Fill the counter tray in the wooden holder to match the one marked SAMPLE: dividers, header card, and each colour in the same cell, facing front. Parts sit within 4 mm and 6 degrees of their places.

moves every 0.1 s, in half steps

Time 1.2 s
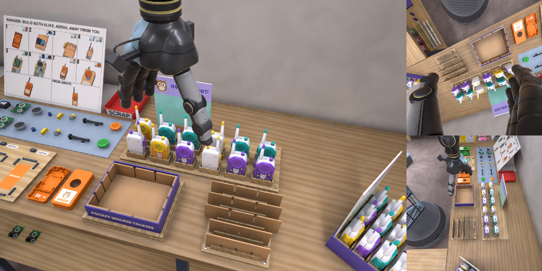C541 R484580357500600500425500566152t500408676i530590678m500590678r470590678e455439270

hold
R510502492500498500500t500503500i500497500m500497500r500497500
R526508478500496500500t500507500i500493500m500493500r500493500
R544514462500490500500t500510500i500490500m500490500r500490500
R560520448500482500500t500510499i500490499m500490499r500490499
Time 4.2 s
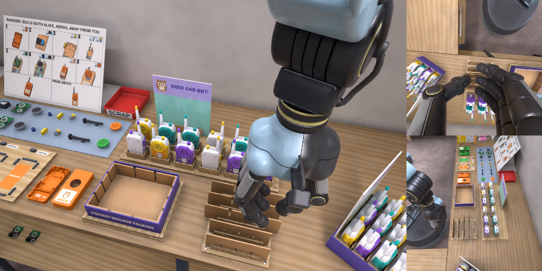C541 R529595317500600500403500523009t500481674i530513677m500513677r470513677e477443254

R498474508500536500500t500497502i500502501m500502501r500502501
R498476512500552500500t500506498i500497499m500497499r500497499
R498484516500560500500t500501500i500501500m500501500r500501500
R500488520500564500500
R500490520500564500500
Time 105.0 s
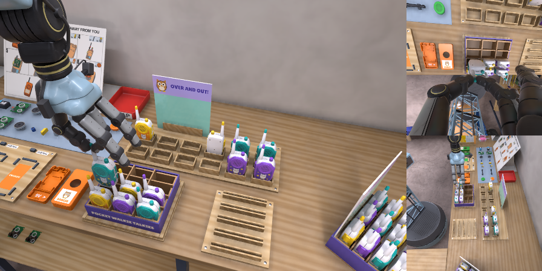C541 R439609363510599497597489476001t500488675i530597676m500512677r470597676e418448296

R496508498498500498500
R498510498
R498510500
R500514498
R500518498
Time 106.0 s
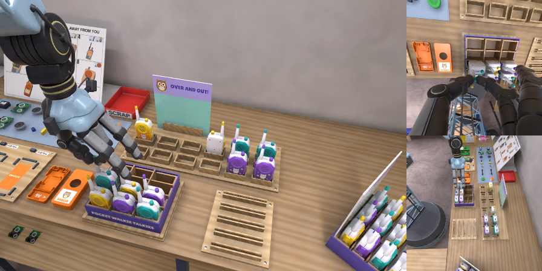C541 R438620363511599496596488476001t500488675i530597676m500512677r470597676e417454304

R500530500
R500522500
R500516500
hold
hold
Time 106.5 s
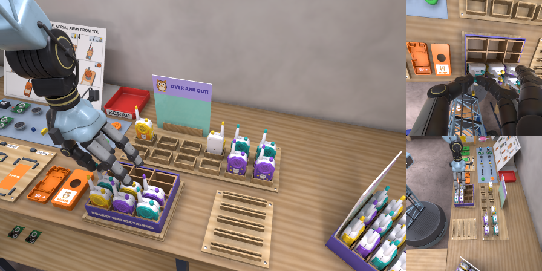C541 R438626363511599496596488476001t500488675i530597676m500512677r470597676e417457308

R500500498
hold
Rt500519490m500468482
Rt500507497m500488495
Rt500499500m500500501
Rm500501500
hold
Rt500500499m500500499
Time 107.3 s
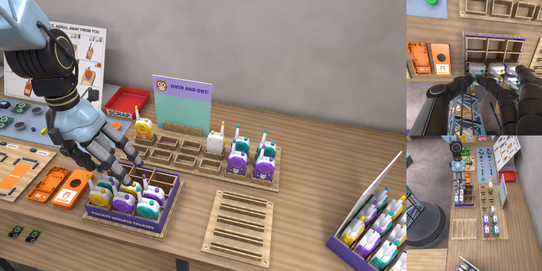C541 R438626363511599497596488476005t500486675i530597676m500514678r470597676e417457308

Rt500497499m500502499
Rt500493500i500509495m500505500r500509495
Rt500492501i500516490m500506500r500516490
Rt500495501i500516490m500504501r500516490
R500496500i500516489r500516489
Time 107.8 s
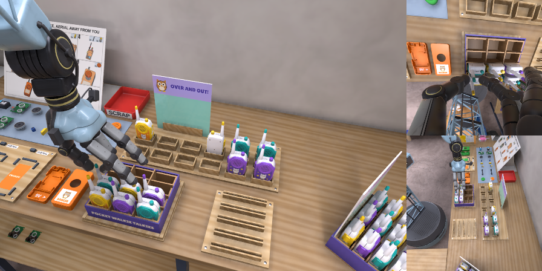C541 R438626363511599497596488476018t500479675i530612667m500520678r470612667e417457308

R502476500i500513491r500513490
R508452502i500510492m500499500r500510492
R536444510
R568452520
R590474527
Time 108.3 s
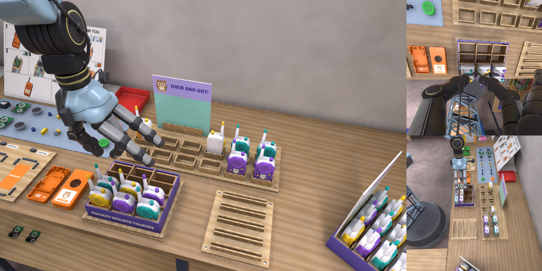C541 R448615366511599497596488476018t500478675i530624658m500519678r470624658e421452302

R598492529i500501499r500501499
R602502529
R602506529
R602504529502500500500
R600504529
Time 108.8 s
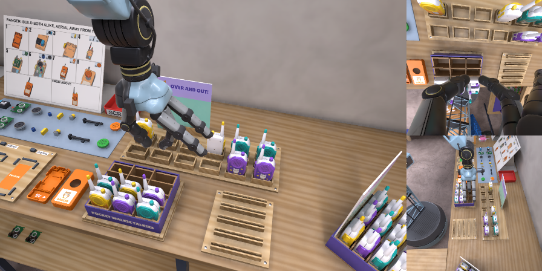C541 R476615374511599497596489476018t500478675i530625657m500519678r470625657e436457307

R600504529e564526518
R602504529e564530518
R604504529
R600504531
R598504531502500500500
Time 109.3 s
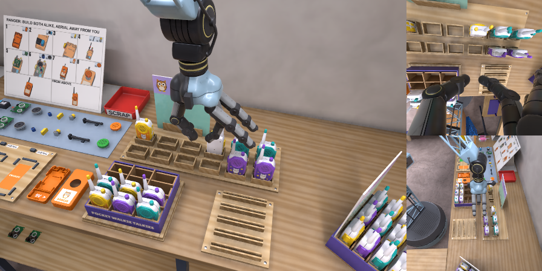C541 R503616382510599497597489476018t500478675i530625657m500519678r470625657e452466312

R600508529
R596518527
R584530523
R552540516
R518540504
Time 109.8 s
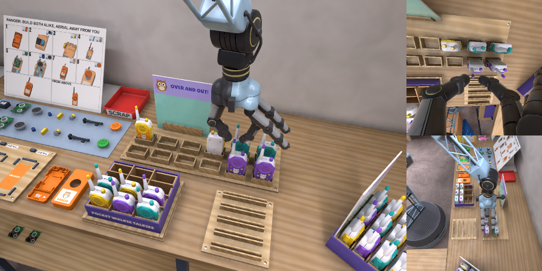C541 R524624388510599497597490476018t500478675i530625657m500519678r470625657e466478317

R500526500
R498510500
R500502500
R500500498500500500500
hold
R500500500
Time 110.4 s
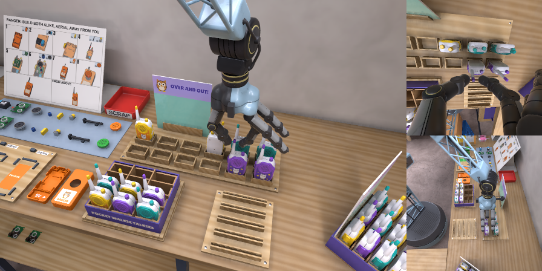C541 R524626388510599497597489476018t500478675i530625657m500519678r470625657e467480318

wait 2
R498500500t500503500m500496500
R496500502500498500500t500504500m500495500
Rm500495500
Rt500504500m500495500
Rt500504500m500495500
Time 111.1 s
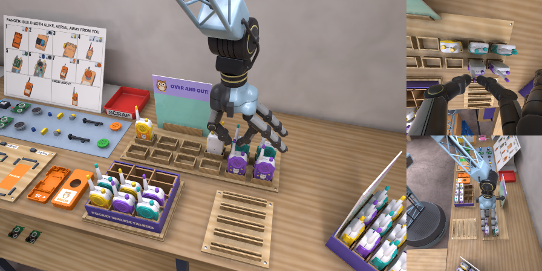C541 R523626388510599497597489477008t500482675i530625657m500514678r470625657e466480319

Rt500504501m500495500
R500498500t500499500m500498499
R500492500t500509496i500496503m500483492r500496503
R500472500t500520490i500493506m500468482r500493506
R498448498t500527485i500492506m500460474r500492506
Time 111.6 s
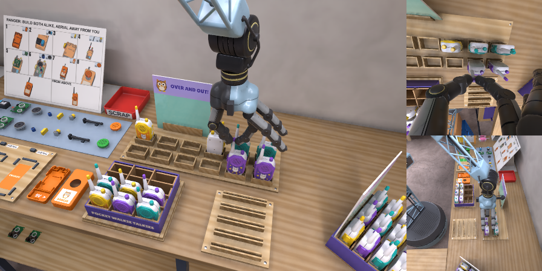C541 R523624388510599497597489477002t500484675i530621660m500510677r470621660e466479318

R490424496i500492506r500492506
R476412494t500527486i500492506m500461475r500492506
R448422490i500492505r500492505
R420446483i500492505m500460475r500492505
R404474481i500492505r500492505
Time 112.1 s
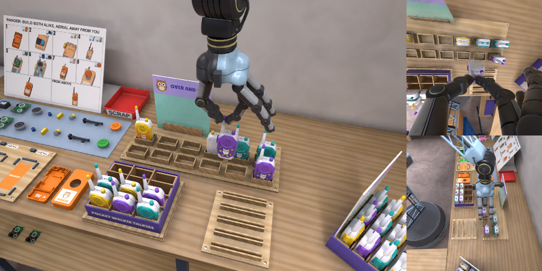C541 R512605386510599498597489477001t500486675i530609668m500510677r470609668e456465309

R398490479i500492505r500492505
R398498479t500524488i500492504m500463477r500492504
R398498479t500519491i500491504m500469483r500491504e454470480
R396498479i500492504m500470484r500492504
R396498477500502502500t500516493m500474487
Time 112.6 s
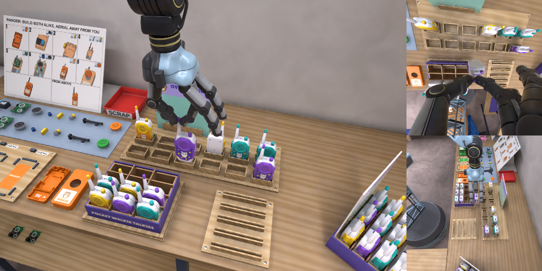C541 R484603380511599498597489477001t500485675i530597675m500510677r470597675e442456304

R396498477t500513495i500496502m500479490r500496502
R396498479i500498501r500498501
R398500479t500516493m500475487
R398500479t500514494m500479490
R400506479r500501500
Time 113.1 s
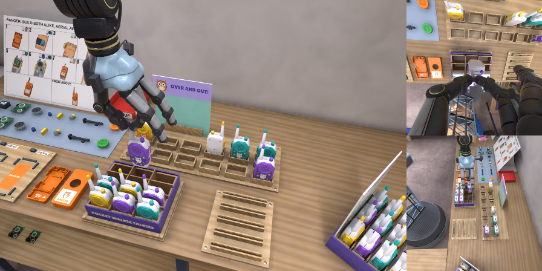C541 R456603374510599498597490476002t500485675i530593677m500510678r470593677e427450299

R408512481i500501500
R434522486t500513495m500480491
R466528492t500512495m500481491
R488522496t500514494m500479489
R498510500t500512495m500481491
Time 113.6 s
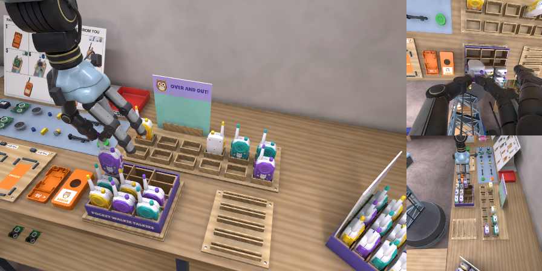C541 R441609371510599498597489476002t500485675i530594677m500510678r470594677e420451300

hold
R502502500
hold
hold
hold
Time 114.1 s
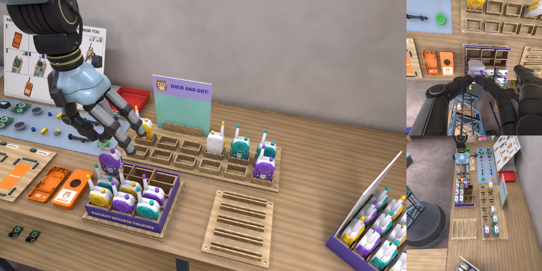C541 R441609371510599498597490476002t500485675i530594677m500510678r470594677e420451300

R500502496500500498500
R500504494500500496500
R500508496
R500512500
R500516500
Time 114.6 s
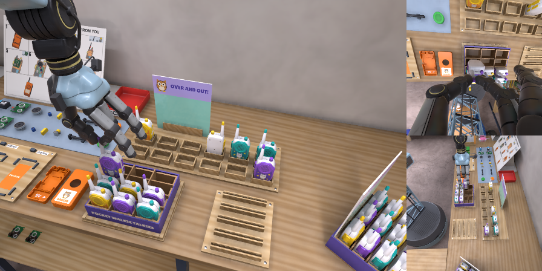C541 R441612371512599497596488476002t500485675i530594677m500510678r470594677e419452301

R500518500
R500522500
R500530500
R500534500
R500534500
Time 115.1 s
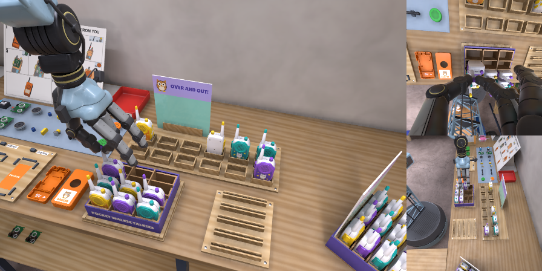C541 R441619371512599497596488476002t500485675i530594677m500510678r470594677e419455306

R500532500
R500530500
R500522500
R500516500
hold
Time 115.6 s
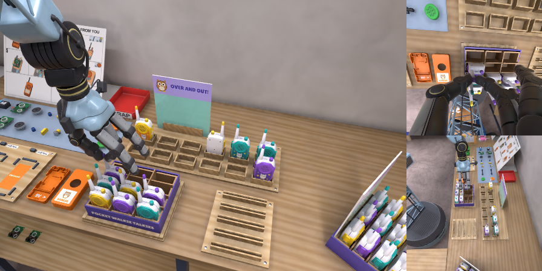C541 R441626371512599497596488476002t500485675i530594677m500510678r470594677e419460311

hold
R500500498
hold
Rt500509496m500486494
Rt500503499m500495498
Rt500499500m500501500
hold
Rt500499500
Rt500499500m500500499
Rt500497500m500503500
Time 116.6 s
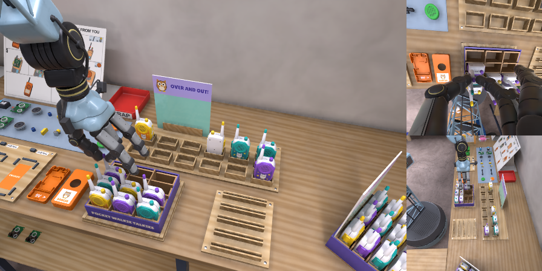C541 R441626371512599498596488476006t500483676i530594677m500512678r470594677e419460311

Rt500494500i500510495m500508500r500510495
Rt500493500i500517491r500517491
Rt500496500i500517490m500504500r500517490
R500496500t500499500i500516489r500516489
R502478502t500502500i500514489r500515489
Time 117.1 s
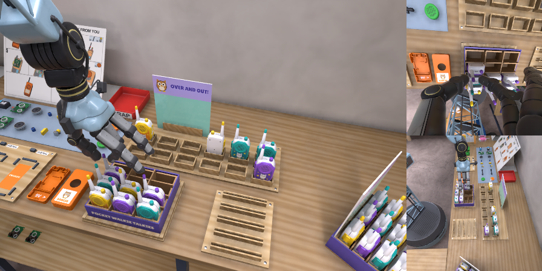C541 R441626371512599498596488476019t500477676i530613666m500519678r470613666e419460311

R502460510i500511491r500511491
R508458540t500501500i500507494r500506495
R515470574i500504497r500502498
R519486594r500505496e522532536
R519496598e524544544
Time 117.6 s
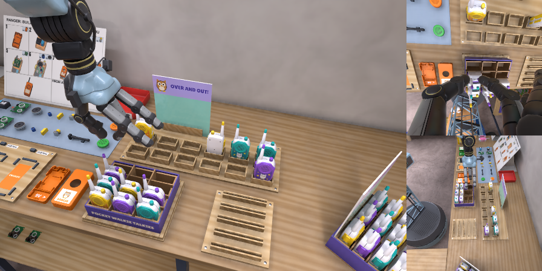C541 R443617385512599497596488476018t500478676i530625657m500519678r470622659e421461312

R521498598500500502500r500503497e518548546
R519500598e516550548
R519502598e516554548
R519504596e514558546
R519516590502500502500e514564548
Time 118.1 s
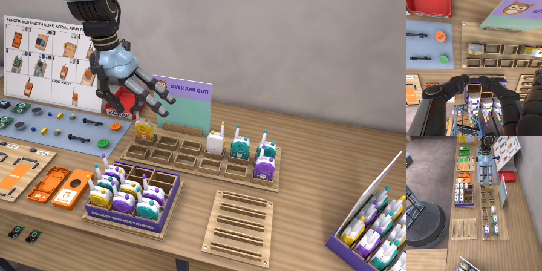C541 R449618411511599496596489476018t500478676i530625657m500519678r470625657e426476325

R515528578e514566546
R508538548
R502536516
R500522500
R502510498
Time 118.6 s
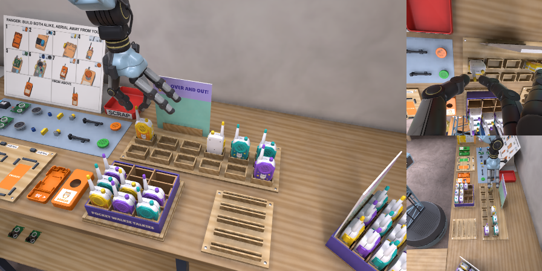C541 R451626423510599497597490476018t500478676i530625657m500519678r470625656e428488333

R502504498
R500502498
hold
hold
hold
Rt500503500m500497500
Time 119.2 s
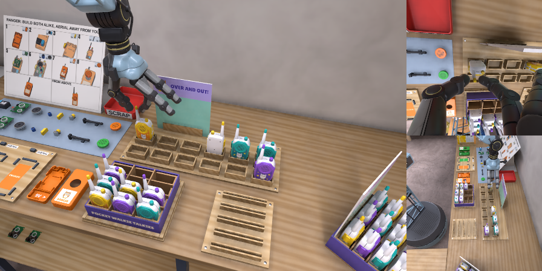C541 R451626422510599497597490476018t500478676i530625657m500519678r470625656e428487333

R502498498t500504500m500495500
Rt500504500m500495500
Rt500504500m500495500
Rt500504500m500495500
Rt500504500m500495500
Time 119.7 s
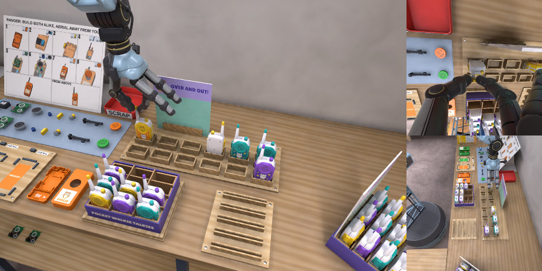C541 R451626422510599497597490476006t500484676i530625657m500513678r470625656e428487333

R500498500t500499500m500499500
R500492500t500509496i500497503m500484492r500496503
R500472500t500520490i500493506m500469482r500493506
R500446498t500528485i500493506m500460474r500493506
R504422488i500492506m500462476r500492506
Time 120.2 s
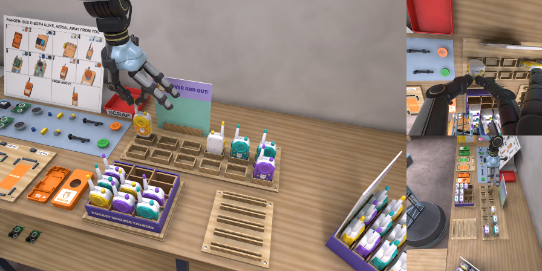C541 R451618422510599497597490476001t500486675i530618662m500510677r470618662e428484331

R510410474i500492506m500461476r500492506
R520424446t500525487i500492506r500492506
R527448420i500492505r500492505
R533474406i500492505r500492505
R535490402i500493504r500492505
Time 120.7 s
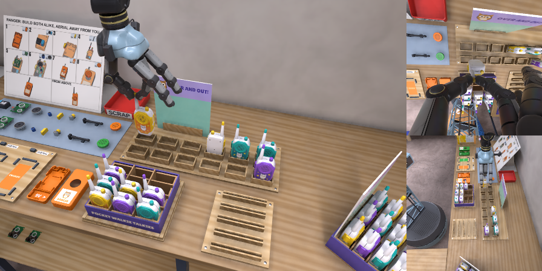C541 R458603403510599498597490476001t500486674i530606671m500510677r470606670e429466316

R535498400i500492504r500492505
R535498398r500492504
R535498398i500494503
R533498398i500494503
R533504402r500497501
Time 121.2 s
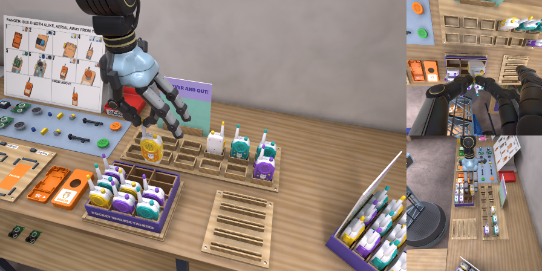C541 R467603376510599498597490476001t500486674i530597676m500510677r470597675e432453302

R531512408
R524522436
R514528466
R504522488
R500512498
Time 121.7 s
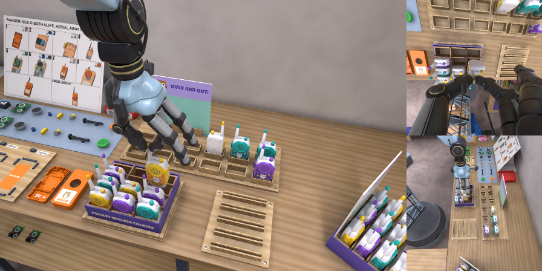C541 R471609364510599497597490476001t500486674i530595676m500510677r470595676e435450297

hold
hold
R500500500
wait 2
R498504498500502498500
R494508498500502496500
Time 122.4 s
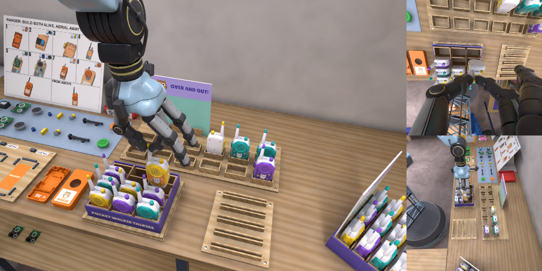C541 R471609364510599497596489475001t500486674i530595676m500510677r470595676e435451298

R494510500
R498512500
R502514500e508508510
R500518500e508510512
R500524500e504512516
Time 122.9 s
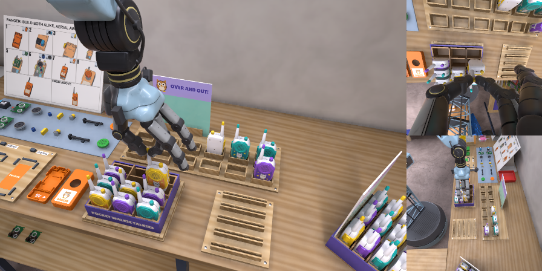C541 R470613364512599497596488475001t500486674i530595676m500510677r470595676e435452301

R500530500e504516520
R500532500e504518522
R500534500e504520522
R500532500e504518522
R502530500e504518520
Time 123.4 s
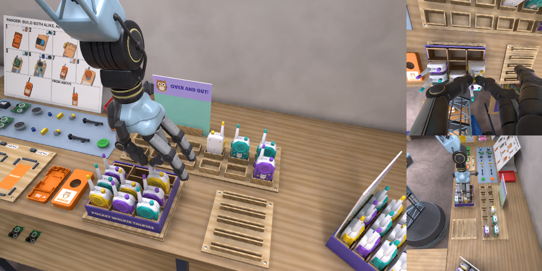C541 R470622364512599497596488475001t500486674i530595676m500510677r470595676e436457307

R502522500e502514514
R500516498e502510510
Re502504506
R500502500
hold
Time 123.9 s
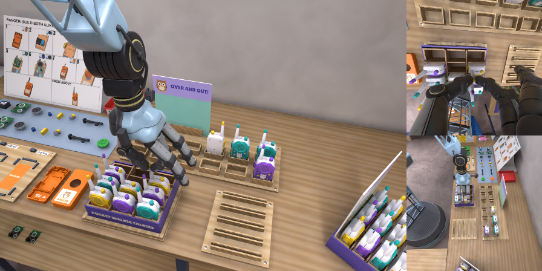C541 R470626364512599497596488475001t500486674i530595676m500510677r470595676e436459309

hold
Rt500519490m500470483
Rt500507497m500489495
Rt500499500m500500501
Rm500501500
Rt500499500
Rm500500499
Rt500497500m500502499
Rt500495500m500503500
Rm500503500
Ri500510495m500504500r500510495
